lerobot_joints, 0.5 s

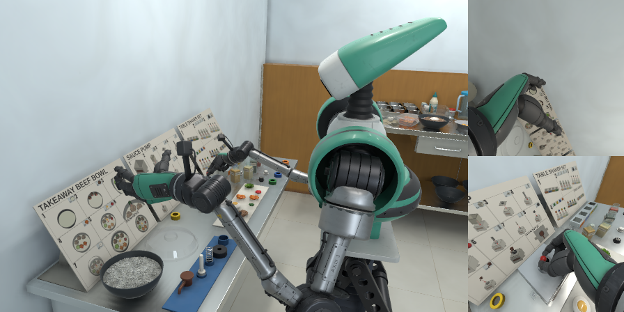R joints 6 20 14 99 1 -59 79, 544 -450 154, 63 21 -75, 31 -95 0, 4, tips 16 33 125, 16 60 126, 7 44 66, -10 42 59, -21 40 53. L joints 7 22 22 134 53 -62 94, 478 248 471, 56 -83 10, -81 -51 28, 96, tips 15 12 123, 21 -106 124, 4 -106 125, -13 -107 122, -28 -104 102. Torso joints 414. Base. Camera 83 987 797, 22 -91 -35, -97 -24 1
{"right_j1.pos": 5.6, "right_j2.pos": 20.5, "right_j3.pos": 13.8, "right_j4.pos": 99.2, "right_j5.pos": 0.6, "right_j6.pos": -58.6, "right_j7.pos": 78.6, "right_grip.pos": 4, "right_thumb_x.pos": 15.6, "right_thumb_y.pos": 33.5, "right_thumb_z.pos": 124.6, "right_index_x.pos": 15.9, "right_index_y.pos": 60.2, "right_index_z.pos": 125.7, "right_middle_x.pos": 6.9, "right_middle_y.pos": 44.1, "right_middle_z.pos": 66.0, "right_ring_x.pos": -9.9, "right_ring_y.pos": 41.5, "right_ring_z.pos": 58.9, "right_little_x.pos": -21.4, "right_little_y.pos": 40.5, "right_little_z.pos": 53.3, "left_j1.pos": 6.8, "left_j2.pos": 21.7, "left_j3.pos": 21.6, "left_j4.pos": 133.7, "left_j5.pos": 53.5, "left_j6.pos": -61.8, "left_j7.pos": 93.6, "left_grip.pos": 100, "left_thumb_x.pos": 15.1, "left_thumb_y.pos": 12.0, "left_thumb_z.pos": 123.1, "left_index_x.pos": 21.1, "left_index_y.pos": -105.7, "left_index_z.pos": 124.2, "left_middle_x.pos": 4.0, "left_middle_y.pos": -106.2, "left_middle_z.pos": 125.3, "left_ring_x.pos": -12.6, "left_ring_y.pos": -106.9, "left_ring_z.pos": 121.5, "left_little_x.pos": -28.1, "left_little_y.pos": -104.4, "left_little_z.pos": 102.2, "t1.pos": 414.5, "forward.pos": 0.0, "left.pos": 0.0, "turn_left.pos": 0.0}

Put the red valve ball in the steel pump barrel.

{"right_j1.pos": 5.4, "right_j2.pos": 20.0, "right_j3.pos": 13.6, "right_j4.pos": 98.1, "right_j5.pos": 0.0, "right_j6.pos": -57.3, "right_j7.pos": 78.8, "right_grip.pos": 0, "right_thumb_x.pos": 16.3, "right_thumb_y.pos": 38.6, "right_thumb_z.pos": 123.5, "right_index_x.pos": 16.6, "right_index_y.pos": 55.6, "right_index_z.pos": 124.6, "right_middle_x.pos": 5.9, "right_middle_y.pos": 44.1, "right_middle_z.pos": 68.0, "right_ring_x.pos": -10.0, "right_ring_y.pos": 41.4, "right_ring_z.pos": 59.8, "right_little_x.pos": -20.8, "right_little_y.pos": 40.1, "right_little_z.pos": 54.8, "left_j1.pos": 6.7, "left_j2.pos": 21.7, "left_j3.pos": 21.6, "left_j4.pos": 133.7, "left_j5.pos": 53.5, "left_j6.pos": -61.8, "left_j7.pos": 93.5, "left_grip.pos": 100, "left_thumb_x.pos": 15.0, "left_thumb_y.pos": 12.0, "left_thumb_z.pos": 123.1, "left_index_x.pos": 21.1, "left_index_y.pos": -105.6, "left_index_z.pos": 124.2, "left_middle_x.pos": 4.0, "left_middle_y.pos": -106.2, "left_middle_z.pos": 125.3, "left_ring_x.pos": -12.6, "left_ring_y.pos": -106.9, "left_ring_z.pos": 121.5, "left_little_x.pos": -28.1, "left_little_y.pos": -104.4, "left_little_z.pos": 102.2, "t1.pos": 414.5, "forward.pos": -0.1, "left.pos": 0.0, "turn_left.pos": 0.0}
